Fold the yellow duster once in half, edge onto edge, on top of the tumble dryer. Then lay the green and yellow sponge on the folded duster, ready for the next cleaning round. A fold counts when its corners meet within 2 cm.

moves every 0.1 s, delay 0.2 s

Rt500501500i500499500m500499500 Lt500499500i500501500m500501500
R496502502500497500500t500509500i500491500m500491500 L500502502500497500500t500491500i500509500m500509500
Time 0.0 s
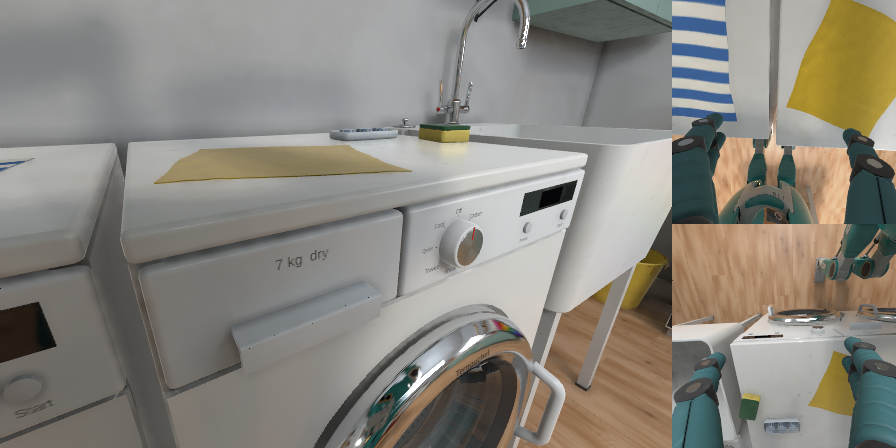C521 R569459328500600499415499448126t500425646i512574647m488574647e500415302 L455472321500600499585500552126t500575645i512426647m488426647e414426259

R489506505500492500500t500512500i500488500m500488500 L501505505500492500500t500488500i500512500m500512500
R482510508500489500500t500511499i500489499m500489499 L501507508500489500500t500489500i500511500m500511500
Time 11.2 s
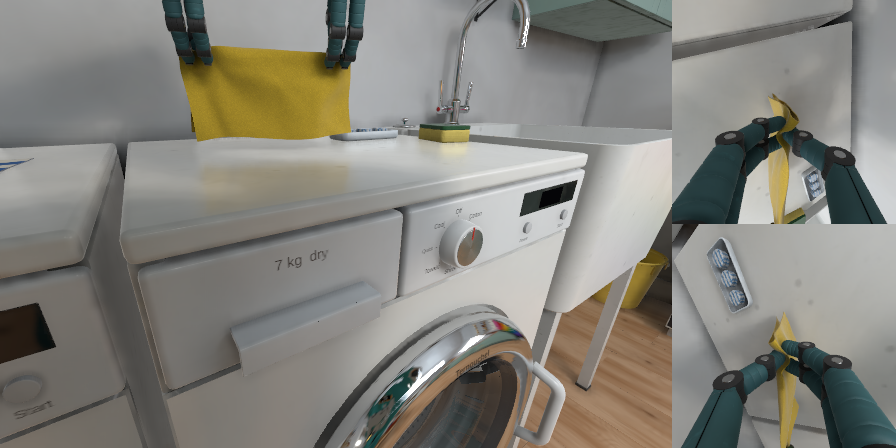C521 R502483373491591541520542412000t500493646i512505647m488506647e476439283 L455483363490591541480458589000t500507646i512494647m488494647e434435270

R508524470504500501500 L507525468503500500500
R508526471503500501500e492514474 L508527470503500501500
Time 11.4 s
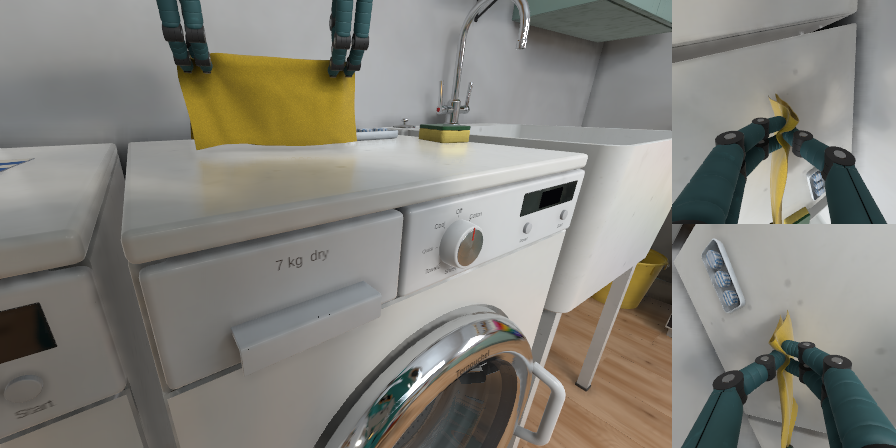C521 R503486367490589544520545413000t500493646i512505647m488506647e473441277 L456487357489589544480455587000t500507646i512494647m488494647e427430267

R507529472503500501500e498494473 L508529471503500501500
R507529473504500501500e503477473 L507529472503500501500
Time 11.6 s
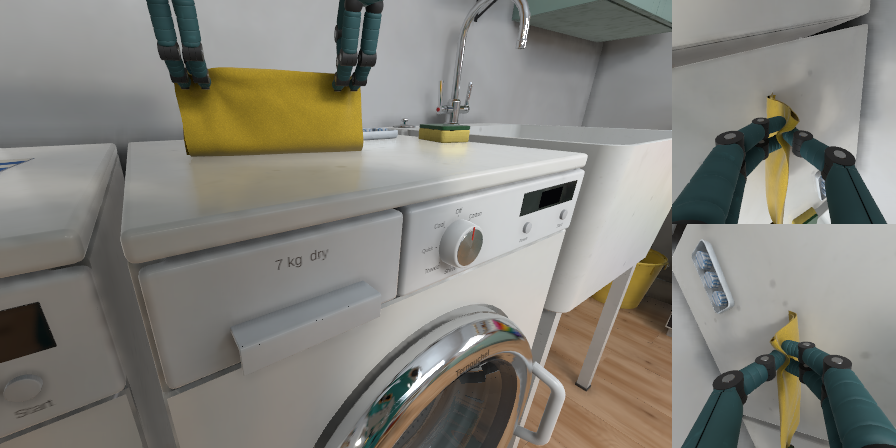C521 R505492360489588547520548415000t500493646i512505647m488506647e471444271 L458492350489588547480452586000t500507646i512494647m488494647e422427264

R507529473504500500500e506476478 L506530473504500501500
R507529474503500500500e505483484 L507530474504500500500
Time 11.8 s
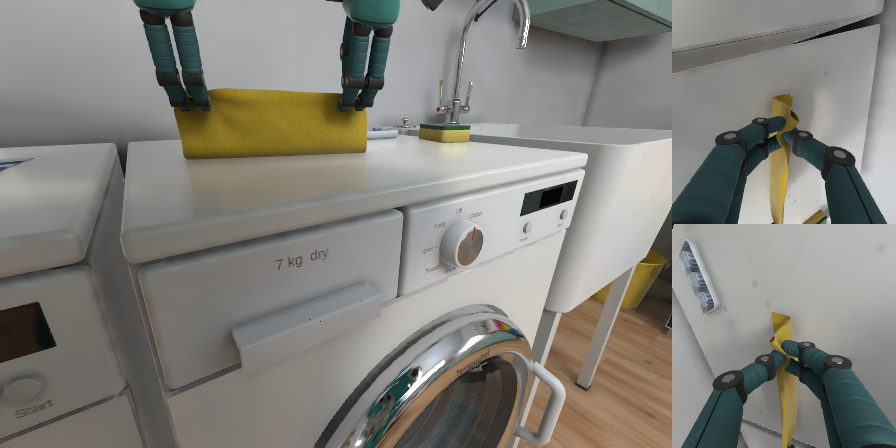C521 R506498354488586549519551416000t500493646i512505647m488506647e470444265 L459498344488586549481450584000t500507646i512494647m488494647e420425262

R506524479503500500500e503490488 L505525479503500500500
R504516486503500501500e502494494 L503516485503500501500
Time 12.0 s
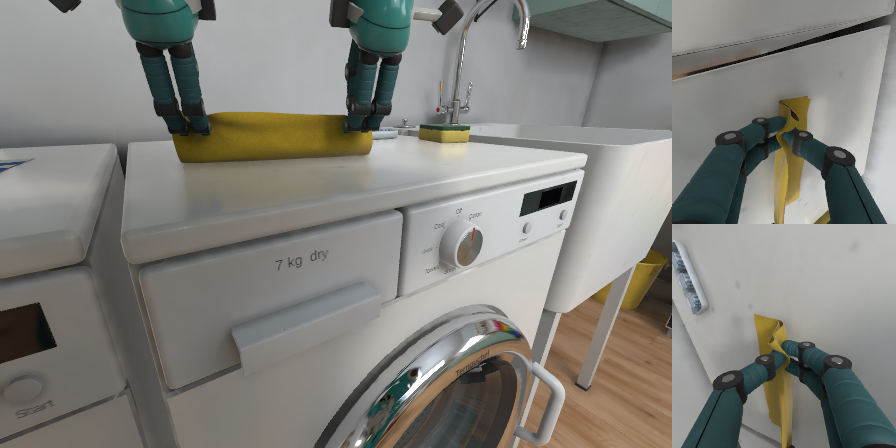C521 R507505348488585552519553418000t500493646i512505647m488506647e471439260 L461505338488585552481447582000t500507646i512494647m488494647e418425261

R502509492e501496497 L502509492
Re500498499
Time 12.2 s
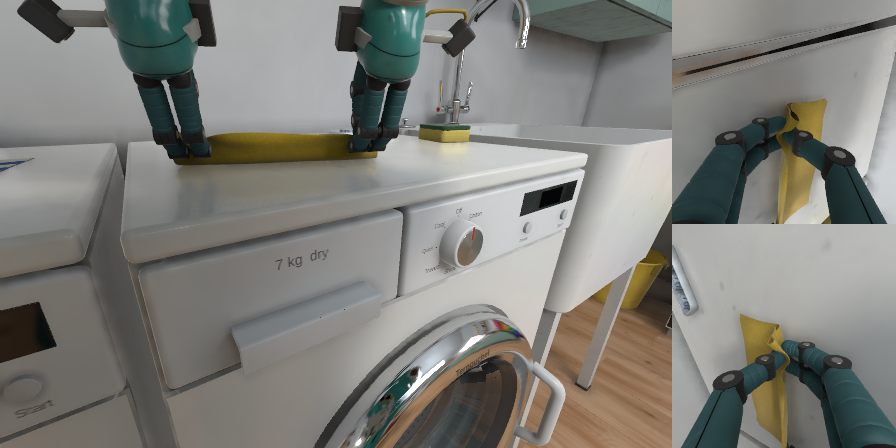C521 R509509344488583554519555419000t500493646i512505647m488506647e472436257 L462510334488583554481445581000t500507646i512494647m488494647e418425261

hold
hold
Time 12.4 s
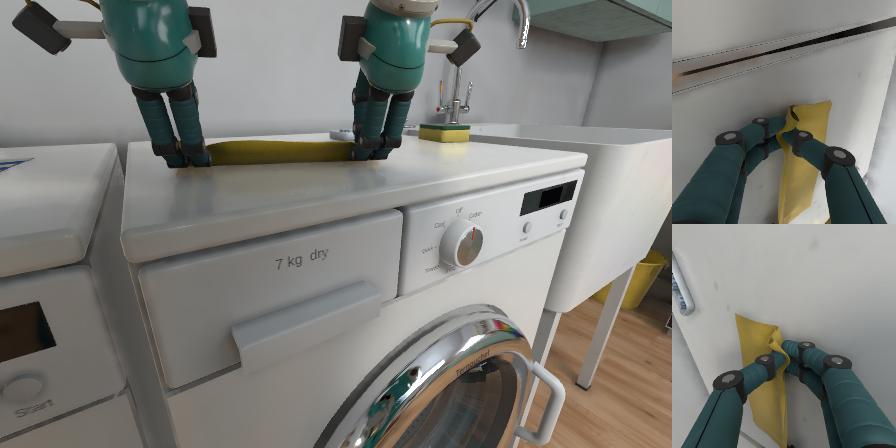C521 R509510343487583555519556419000t500493646i512505647m488506647e472435256 L462511333487583555481444580000t500507646i512494647m488494647e418425261

hold
hold
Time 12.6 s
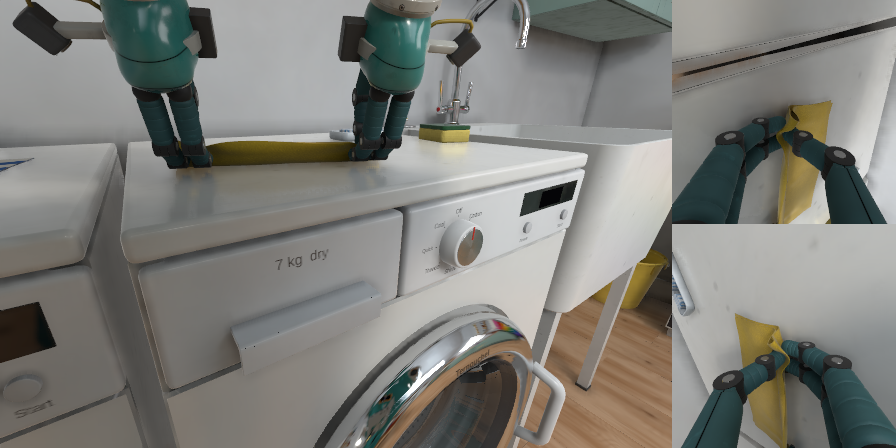C521 R509510343487583555519556419000t500493646i512505647m488506647e472435256 L462511333487583555481444581000t500507646i512494647m488494647e418425261

R501498500 L500498500
R501497500t500506497i500496498m500496498 L500497499499500500500t500495497i500504498m500504498
R500498498493500498500t500498499i500503499m500503499 L500498497493500498500t500502499i500497499m500497499
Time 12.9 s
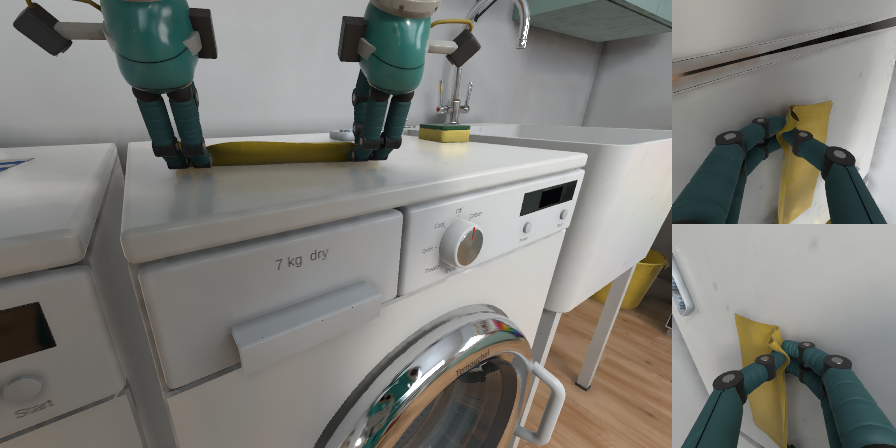C521 R509510343487583554519556419000t500493646i512505647m488506647e472435256 L462511333487583555481444581000t500507646i512494647m488494647e418425261

R500500495485500496500t500492499i500509499m500508499 L500500495486500497500t500508500i500492500m500492500
R502501492482500496500t500491500i500510500m500509500e504489512 L501501492482500496500t500509500i500491500m500491500
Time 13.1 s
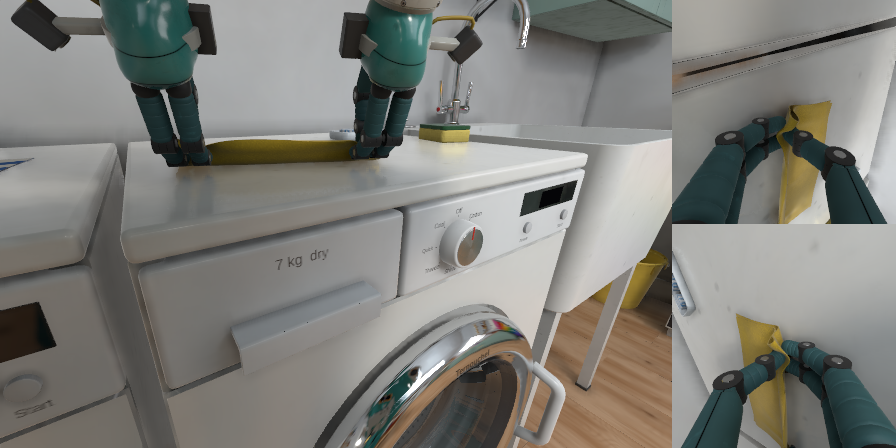C521 R509510342488585551519552417000t500493646i512506646m488507647e473433257 L462510332488585551481448583000t500507645i512494646m488493646e418425261

R503502489482500496500e500502512 L503502489482500495500
R503502487482500495500m500503500e498507511 L504502488482500495500
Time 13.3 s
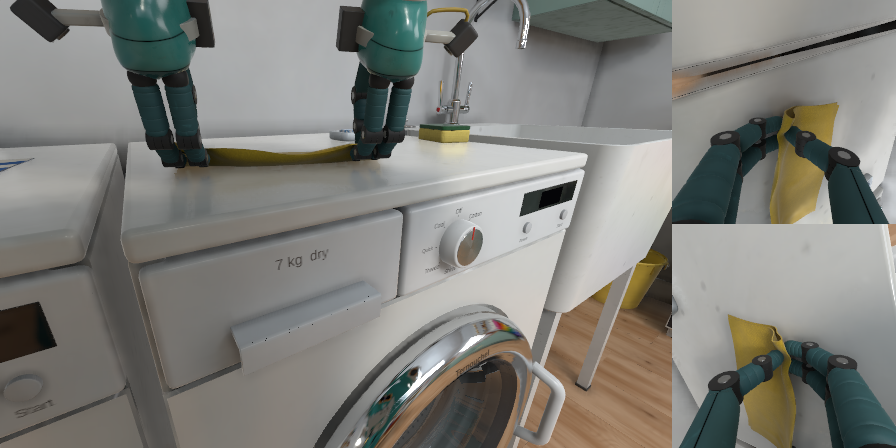C521 R509510341490590542521544412004t500489645i512510646m488510646e474431259 L462511331490590543480456588004t500511645i512490646m488490646e417426261

R503500487483500495500i500501500e497509510 L504500488483500496500i500499500
R503495488489501497500e497508502 L503494488489500498500
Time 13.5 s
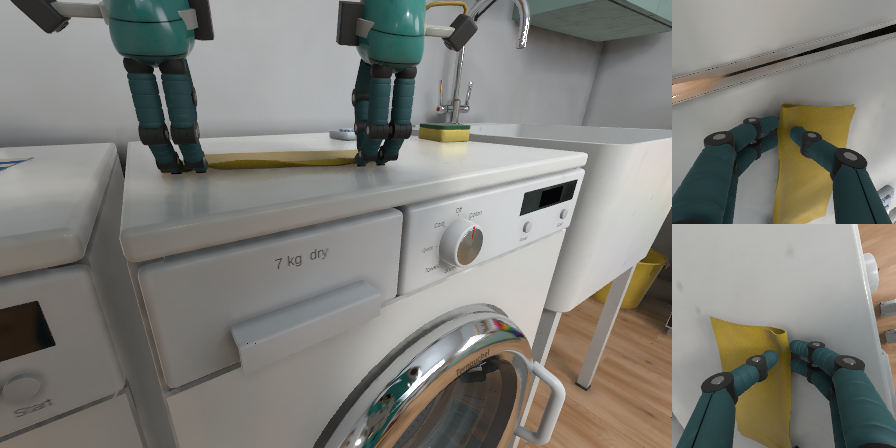C521 R510510338493595530522531407013t500485646i512515646m488515647e474431261 L463511328493595530478469593013t500516645i512485646m488485646e417427261

R503487491496502500500t500496500i500504500m500504500e499501495 L502486489t500505500i500495500m500496500
R506481500499507502500t500487500i500512500m500513500e503492502 L500480492t500513500i500487500m500487500
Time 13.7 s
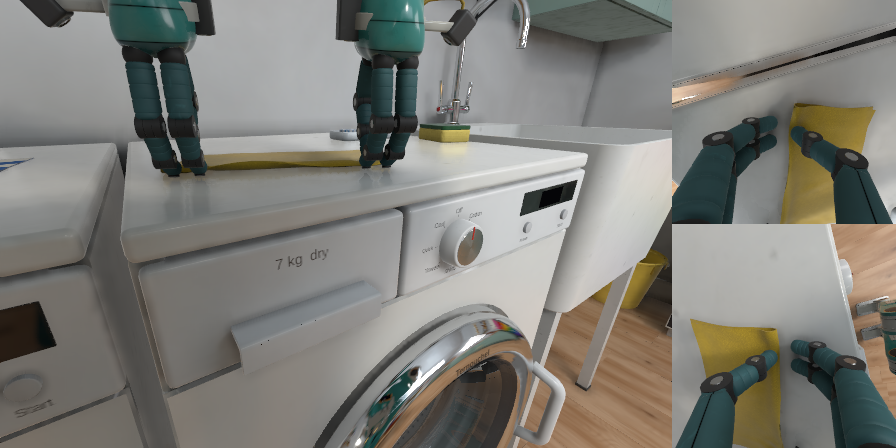C521 R511510335496598519522519404014t500484646i512515646m488515646e473433263 L464511325496598519478481596014t500516645i512485646m488485646e417430262

R510479512500514503500t500480500i500520500m500520500e503495513 L498477495t500514500i500486500m500486500
R515482525499518503500t500475500i500525500m500525500e504499528 L492475496
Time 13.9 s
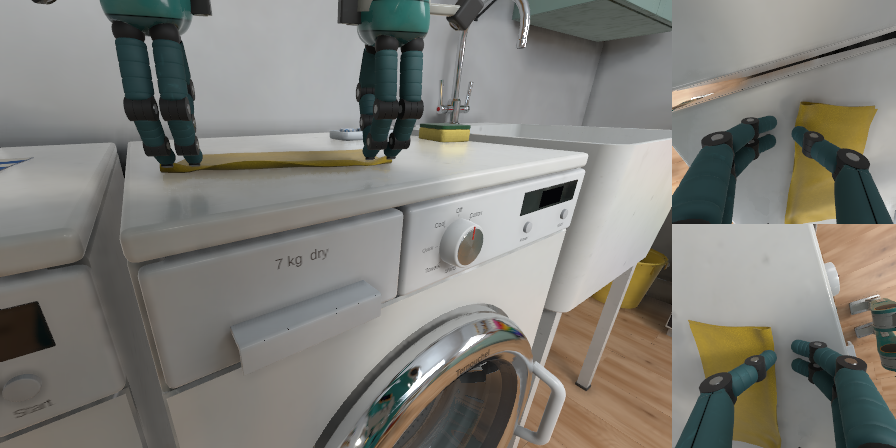C521 R512507333496598517520518404018t500482646i512517646m488517646e473433262 L464507323496598517478482596019t500519645i512483646m488483646e417428262

R519486533499518503500t500478500i500522500m500522500 L485474496
R520488537500518504500m500515500 L479475495
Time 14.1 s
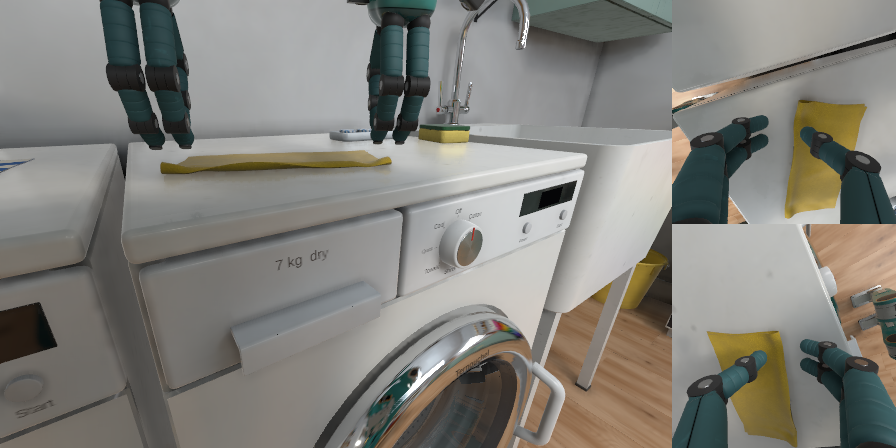C521 R514502337496598518507518402043t500469646i512529647m488529647e474432265 L463502322496598518478482596038t500528645i512473647m488473646e416426260

R521490537500518504500e511503542 L475478494
R521492537500518503500i500503500e512509542 L472482494
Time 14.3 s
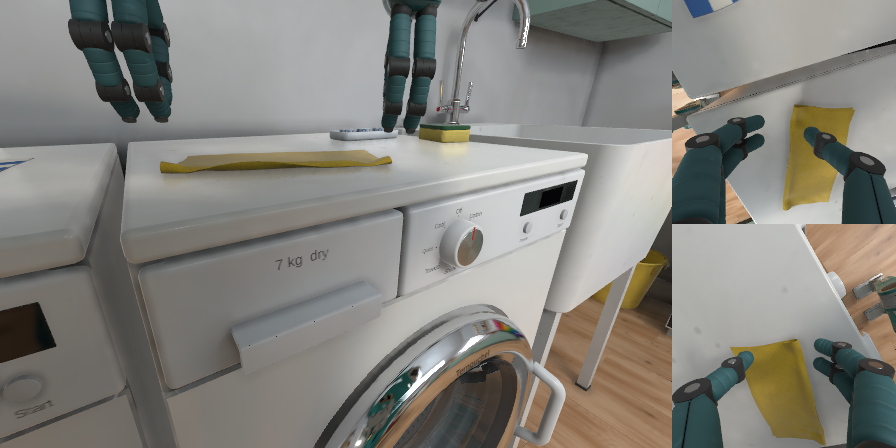C521 R519499345496598517493517402071t500455646i512543647m488543647e476431273 L459496321496598518478482596043t500531645i512471647m488470646e414423257

R520493538499518503500 L470485494
R520493538500517504500 L469487494
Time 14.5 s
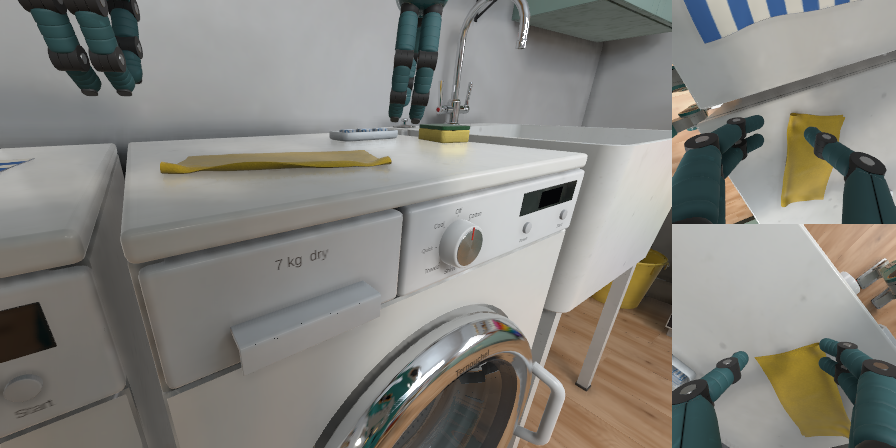C521 R524497353495598517479516403079t500451646i512547647m488547647e478431282 L454492319496598518478482596044t500531645i512470647m488470646e410421253

R521495538500517503500 L470488494
R521496538500518503500 L476491495
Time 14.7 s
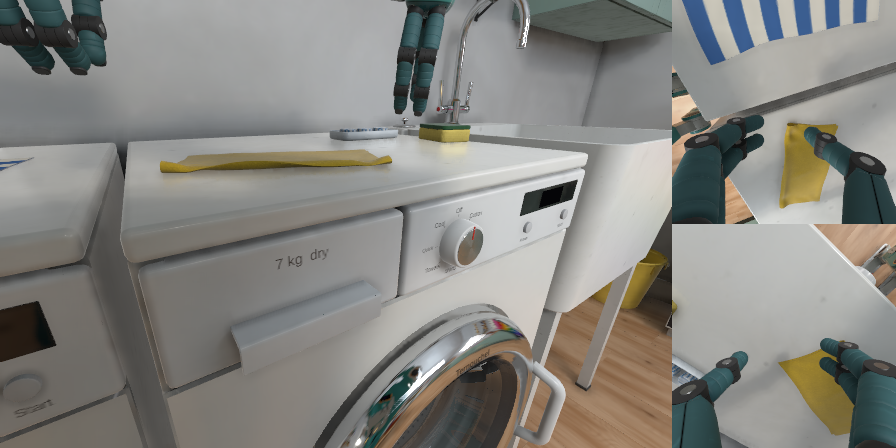C521 R528496361495598517466514407080t500451646i512548647m488548647e482432291 L447488318496598518478482596044t500531645i512470647m488470646e406420250

R521496538500518503500 L483495498
R521497539500518504500 L491498499
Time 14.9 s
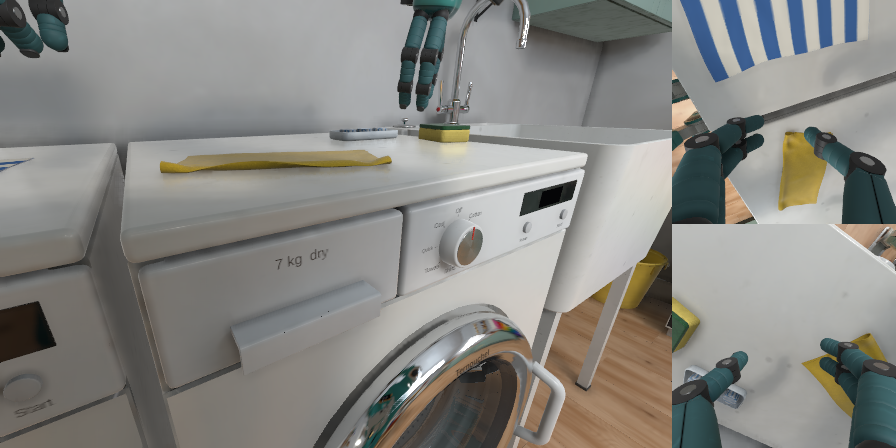C521 R533495369495598517454513412080t500451646i512548647m488548647e486432299 L441486317496598518478482596044t500531645i512470647m488470646e402420246

R521498538500518504500 L497499500500500500500
R521498538500518503500
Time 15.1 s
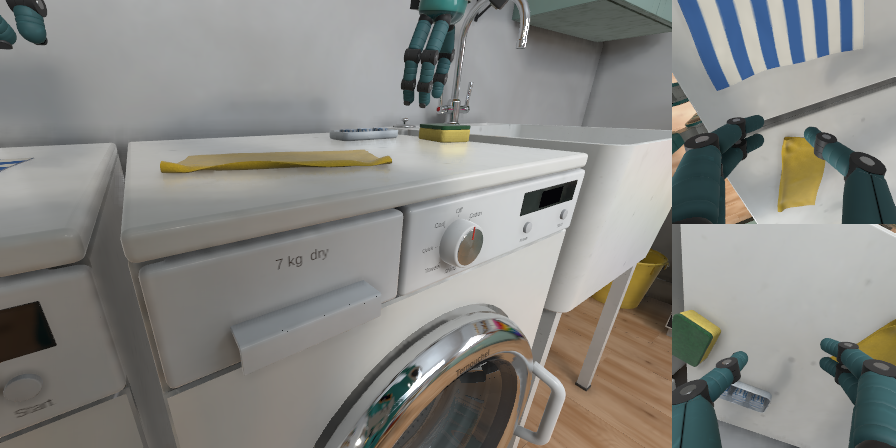C521 R538494378495598518442512420080t500451646i512548647m488548647e492433307 L438485317496598518478482596044t500531645i512470647m488470646e400420244

R521499538500518503500
R521500538500518504500
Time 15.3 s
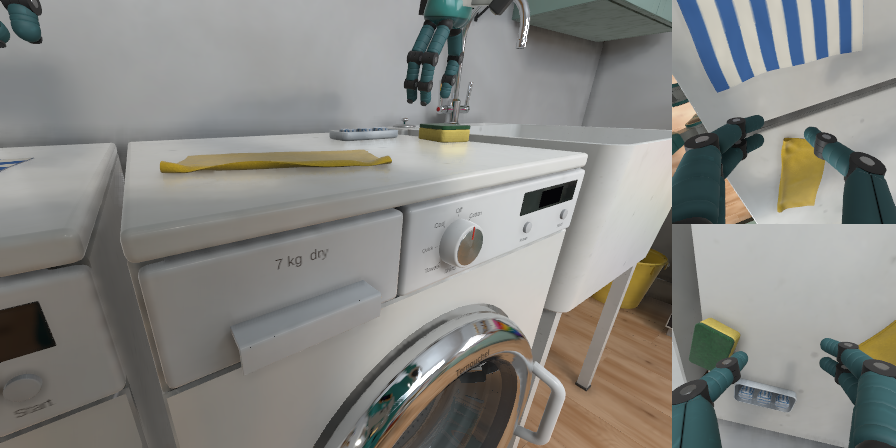C521 R542493386495598518431509428080t500451646i512548647m488548647e498435314 L437485316496598518478482596044t500531645i512470647m488470646e399421244

R521501538500518504500
R520503538500518504500
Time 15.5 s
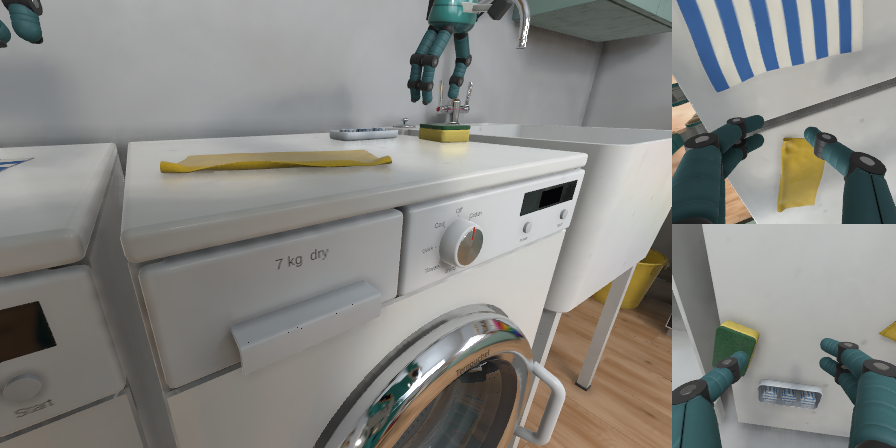C521 R547493394495598518422507438080t500451646i512548647m488548647e505437320 L437485317496598518478482596044t500531645i512470647m488470646e399421244

R519505537500518504500
R515508528500517503500
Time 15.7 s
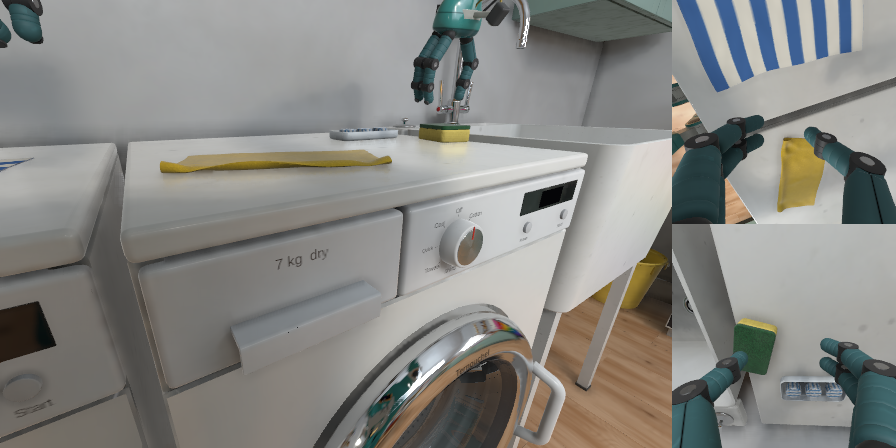C521 R552493403495598518414505450080t500451646i512548647m488548647e514439326 L437485317496598518478482596044t500531645i512470647m488470646e399421244

R509509518500516503500
R503505509501510502500
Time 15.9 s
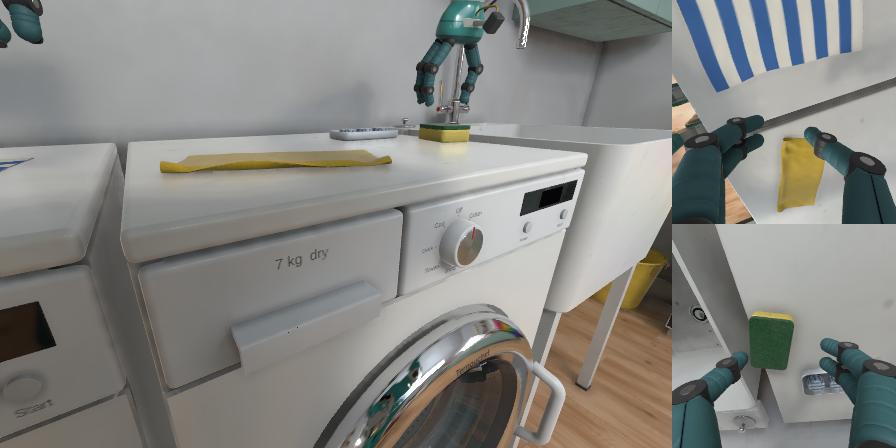C521 R556494410495598518408502462080t500451646i512548647m488548647e524442331 L437485317496598518478482596044t500531645i512470647m488470646e399421244

R501501502501504501500
hold
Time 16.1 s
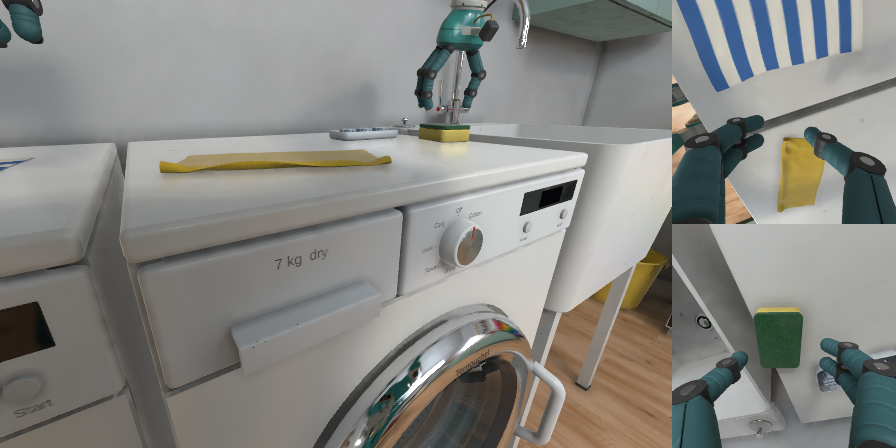C521 R558496413495598518404500472080t500451646i512548647m488548647e530445334 L437485317496598518478482596044t500531645i512470647m488470646e399421244

hold
hold
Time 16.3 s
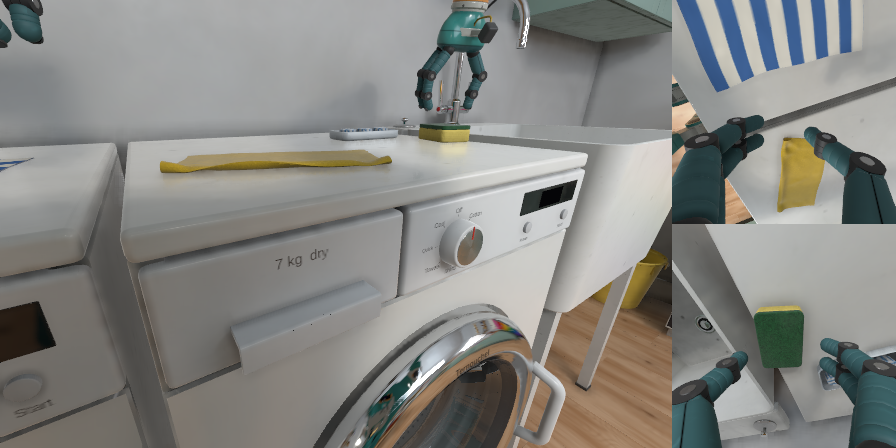C521 R558496413495598519403500474080t500451646i512548647m488548647e530445334 L437485317496598518478482596044t500531645i512470647m488470646e399421244

hold
R501509505
R503518509
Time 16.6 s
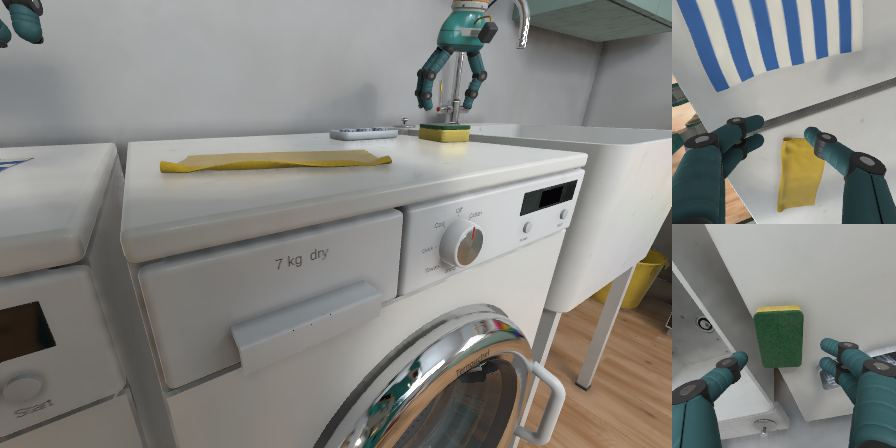C521 R558496413495598519403500474080t500451646i512548647m488548647e530445334 L437485317496598518478482596044t500531645i512470647m488470646e399421244

R503524507500499500500
R502526503t500503500i500497500m500497500
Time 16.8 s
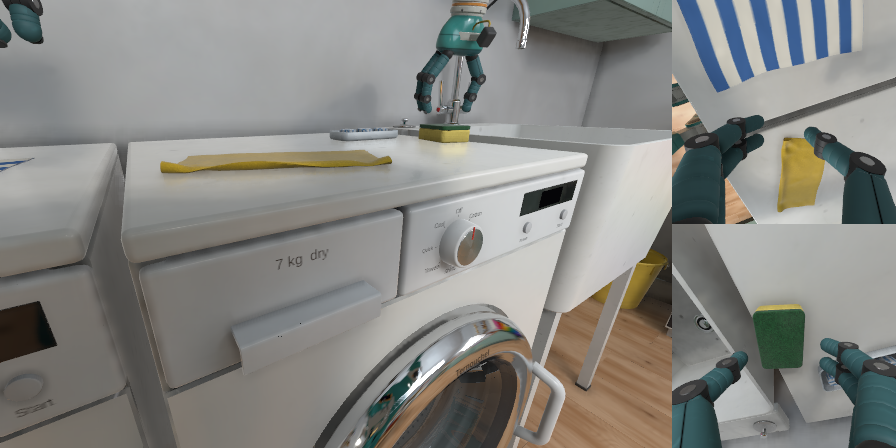C521 R558499415495598519404500474080t500451646i512548647m488548647e531446334 L437485317496598518478482596044t500531645i512470647m488470646e399421244

R500522500t500504500i500498500
R500515500t500503500i500498500
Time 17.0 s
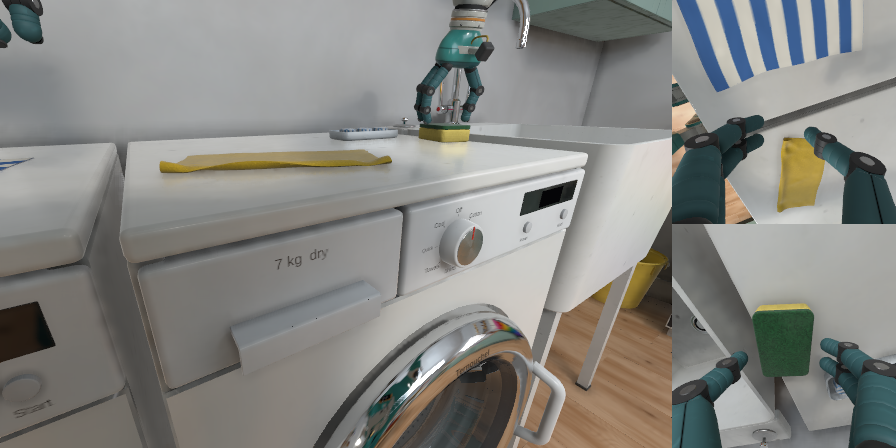C521 R559504416495598519404500473080t500451646i512548647m488548647e533449335 L437485317496598518478482596044t500531645i512470647m488470646e399421244

R500508500t500502500i500498500
R500503500t500500499i500499500
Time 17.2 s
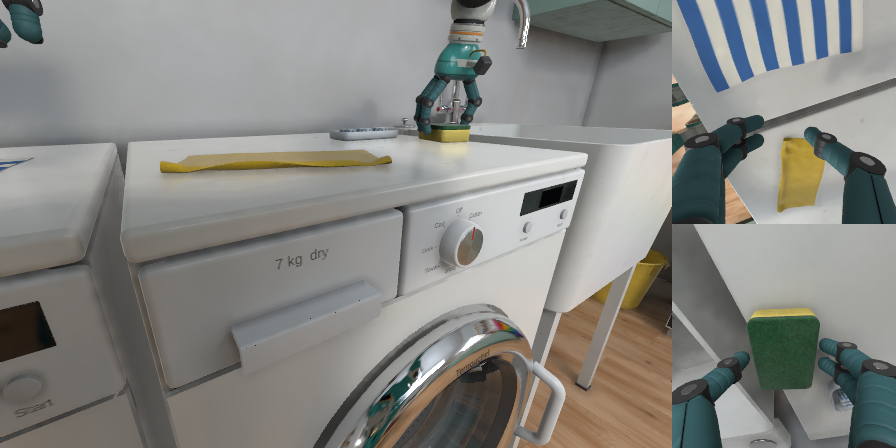C521 R559508416495598519404500473075t500454646i512546647m488546647e532452336 L437485317496598518478482596044t500531645i512470647m488470646e399421244

Rt500501500i500498500m500497500
Rt500501500i500497500
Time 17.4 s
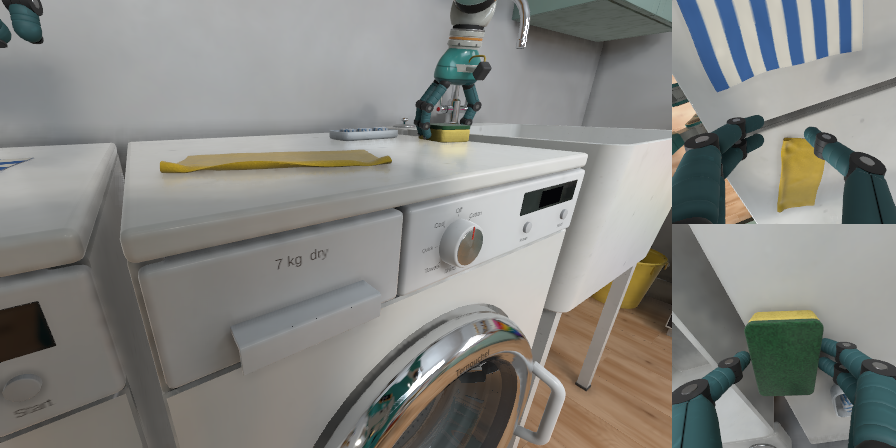C521 R559510416495598519404500473073t500454645i512545647m488545647e532453336 L437485317496598518478482596044t500531645i512470647m488470646e399421244

Rt500510500i500489500m500489500
Rt500501500i500499500m500499500
Rt500505500i500497500m500497500
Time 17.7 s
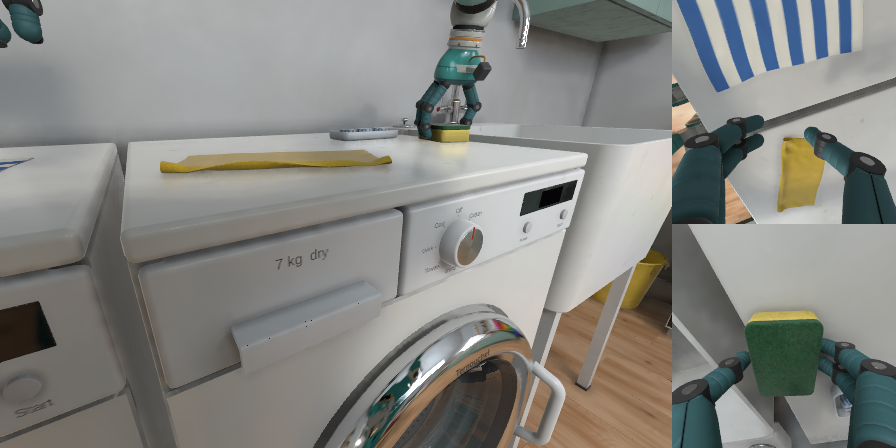C521 R559510416495598519404500473070t500455646i512543647m488543647e532453336 L437485317496598518478482596044t500531645i512470647m488470646e399421244

Ri500497500m500497500
Rt500505500i500495500m500495500
Rt500505500i500495500m500495500
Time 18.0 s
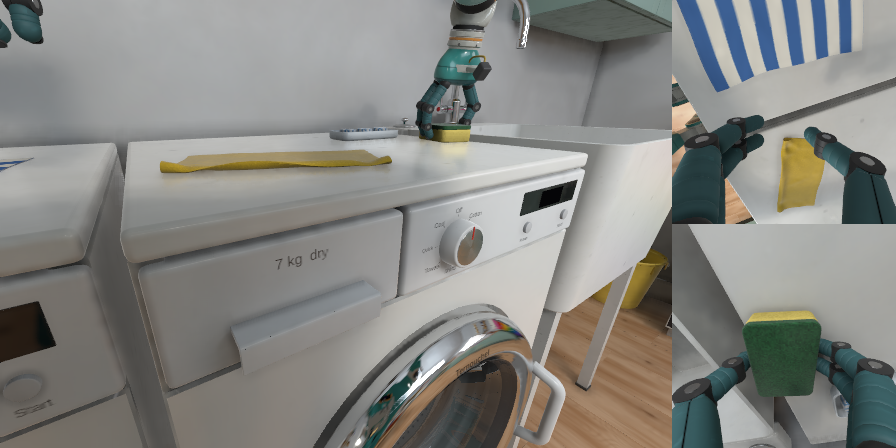C521 R559510416495598519404500473064t500459646i512540647m488540647e532453336 L437485317496598518478482596044t500531645i512470647m488470646e399421244

Ri500495500m500495500
Rt500505500i500495500m500495500
Rt500504499i500497499m500497499
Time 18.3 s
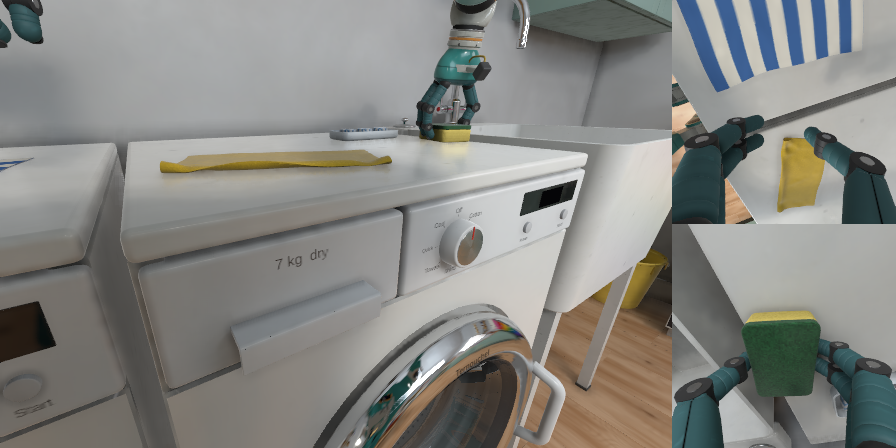C521 R559510416495598519404500473059t500461646i512537647m488537647e532453336 L437485317496598518478482596044t500531645i512470647m488470646e399421244

Rt500508499i500495499m500495499
Rt500511498i500492499m500492499
R500499500
R500492500t500509498i500492499m500492499
